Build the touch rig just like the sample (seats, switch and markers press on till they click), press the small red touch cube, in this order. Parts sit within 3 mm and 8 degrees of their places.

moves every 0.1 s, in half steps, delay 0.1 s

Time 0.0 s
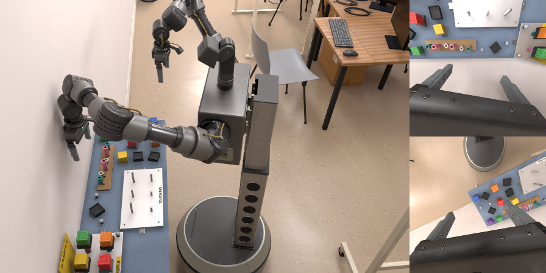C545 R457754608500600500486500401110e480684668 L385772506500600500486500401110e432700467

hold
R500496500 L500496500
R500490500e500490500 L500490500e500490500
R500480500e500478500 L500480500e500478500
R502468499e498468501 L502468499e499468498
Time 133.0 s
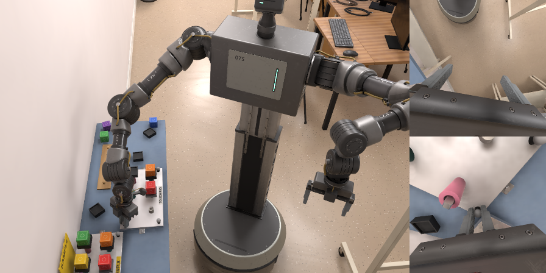C545 R423838463490599487579500438016e427737524 L600753427500600500593500463110e653662446

R498500501500500500500
hold
R502496499
R502482499
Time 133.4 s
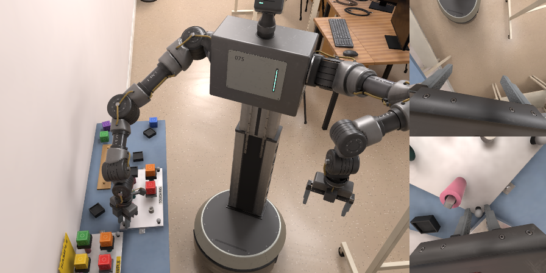C545 R423838463490599487579500439030e426737525 L599753427500600500593500463110e653662446

R498464501
R493444503
R484434512498502501500
R458440524496504502500e456458538
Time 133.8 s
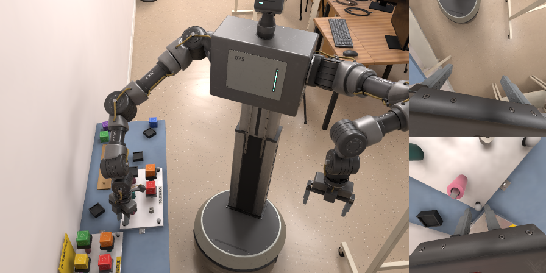C545 R423831464490599487579500439030e423734526 L600753427500600500593500463110e653662446

R434458537495506504532
R419482544494508505500
R414502547492508506500
R414516547493508508500
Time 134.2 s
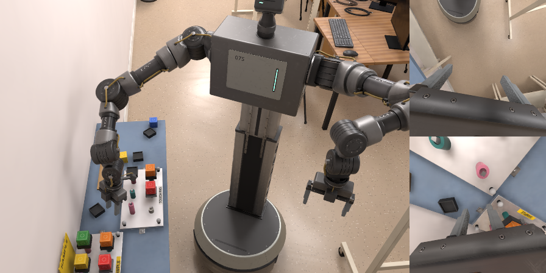C545 R413822469487598484577500436040e414727536 L600753427500600500593500463110e653662446

R421524543493508508500
R435530536494508505500
R453532526495506504500
R475530514
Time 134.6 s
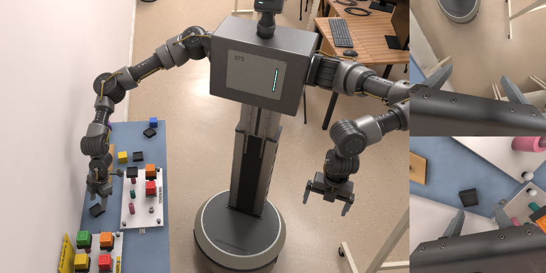C545 R394827479481596480572500431062e411729546 L599753427500600500593500463110e653662446

R490528507
R496520502498500501500
R500512500
hold
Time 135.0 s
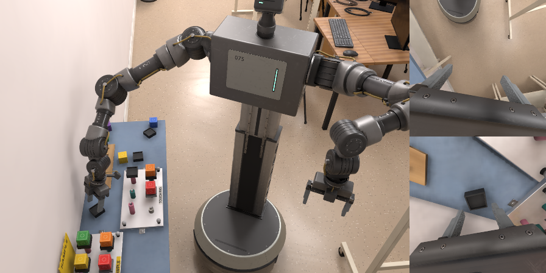C545 R391832481480596479572500430062e412732547 L599753427500600500593500463110e653662446

R502500499
hold
R500500500
hold
R501506502e501498493
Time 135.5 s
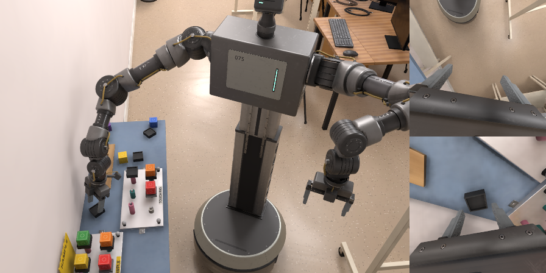C545 R391833481480596479572500430062e412732547 L599753427500600500593500463110e653662446

R501518502501500502500
R503528501
R501536502
R500530500
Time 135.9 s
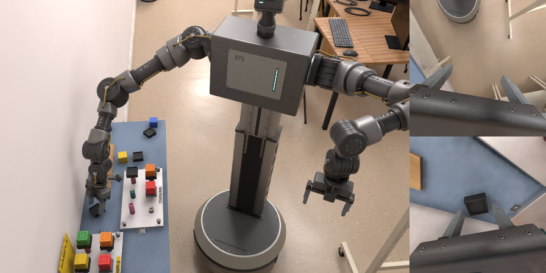C545 R391837481479596479572500430062e413733546 L599753427500600500593500463110e653662446

R500522500
R501512502
hold
hold
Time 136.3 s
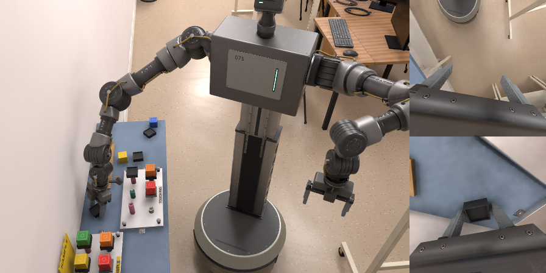C545 R391842481479596479572500430062e415737544 L599753427500600500593500463110e653662446

R500500500500500500460
R500500500500500500460
R500500500500500500460
hold
R500500500500500500460
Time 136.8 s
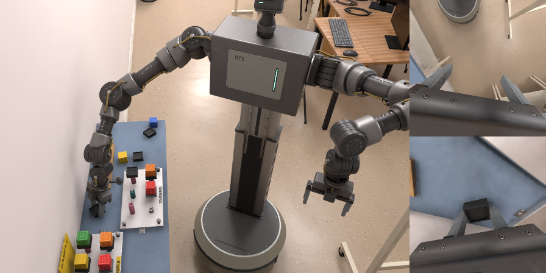C545 R391842481479596479572501430048e415737544 L599753427500600500593500463110e653662446

R500500500500500500490
R500496500500500500490
R502482499500500500490
R504462498500498500500
R514440498500490500500
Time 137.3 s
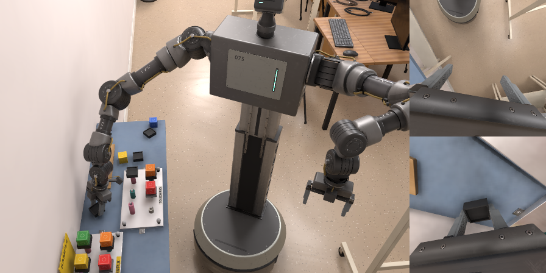C545 R391839481479596479572500430047e415736545 L599753427500600500593500463110e653662446

R528428498500480500500
R541432499500472500500
R551444496501466497500e479462516
R557454494501464497500e484468509
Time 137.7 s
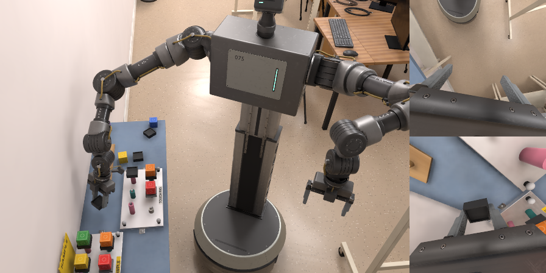C545 R398826481482595476582501442047e409728550 L599753427500600500593500463110e653662446

R557464494502464499500e489476509
R555470495500464500500e493484508
R557474494500462500500e495486503
R556480496500464500500e496488500
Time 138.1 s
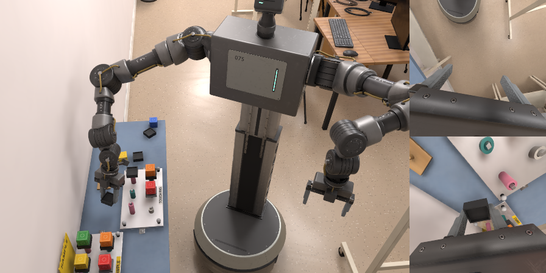C545 R410818479489596472594500466047e407723552 L599753427500600500593500463110e653662446

R556482496500464500500
R556486496500464500500
R555490495501464497500
R548494495501468497500
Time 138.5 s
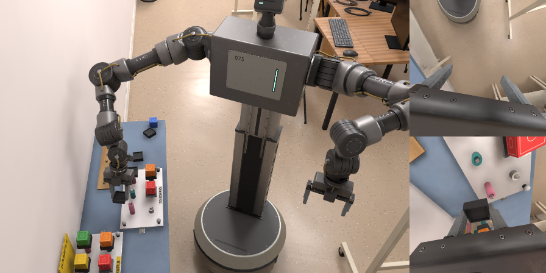C545 R421815479497596471600501492047e406721552 L599753427500600500593500463110e653662446

R540498497500474500500
R530508497500480500500
R519516498500488500500
R509518500
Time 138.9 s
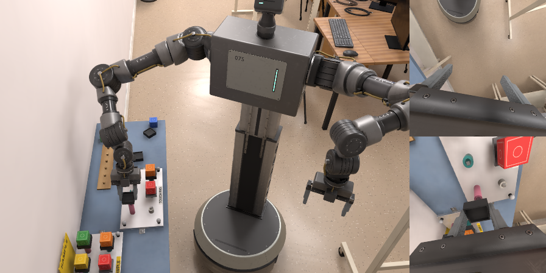C545 R429815478503596471600500510047e407722550 L600753427500600500593500463110e653662446

R503516501500498500500
R499510503
R500506500
R500502500
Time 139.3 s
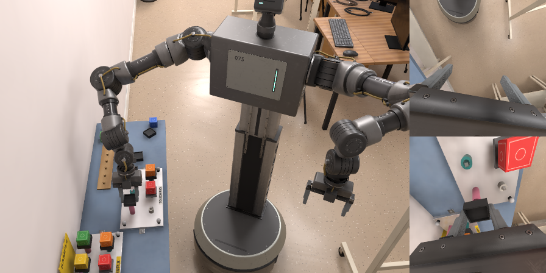C545 R430818478503596471599500511047e408723549 L599753427500600500593500463110e653662446

hold
hold
R499504503
R499510503497502499500
R499512503
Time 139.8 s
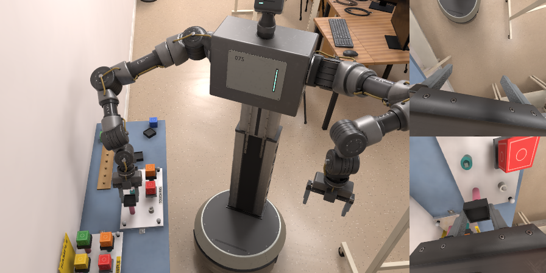C545 R430819478503596471599500511047e408724549 L599753427500600500593500463110e653662446

R500510500
R500510500
R500512500
R501514502
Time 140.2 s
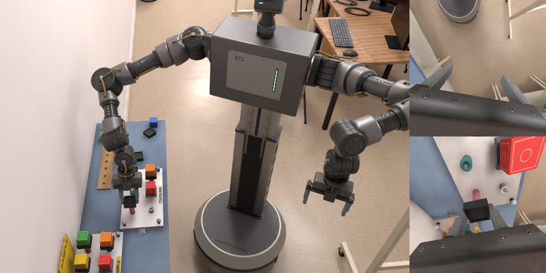C545 R429821478503595470599500510047e408725550 L599753427500600500593500463110e653662446

R500514500
R500510500
R500508500
R500508500500500500500
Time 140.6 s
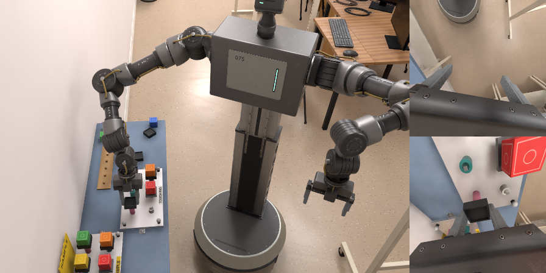C545 R430823478503595470599500510047e409726550 L600753427500600500593500463110e653662446

hold
hold
R500504500
R500500500500500500515
hold
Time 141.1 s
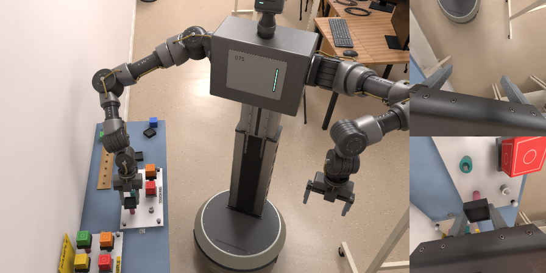C545 R430823478503595470599500510047e409726550 L600753427500600500593500463110e653662446

hold
hold
R501496502
R501480502
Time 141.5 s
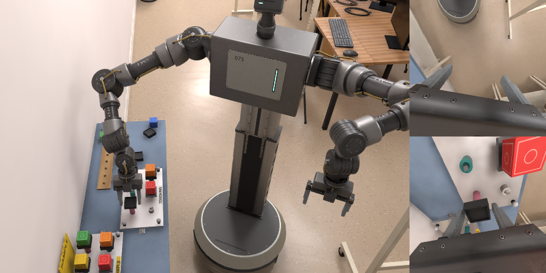C545 R429823478503595470599500510062e409726550 L599753427500600500593500463110e653662446

R500464504
R497458528503498501500e483466521
R496462559506498499500
R496476586509498500500
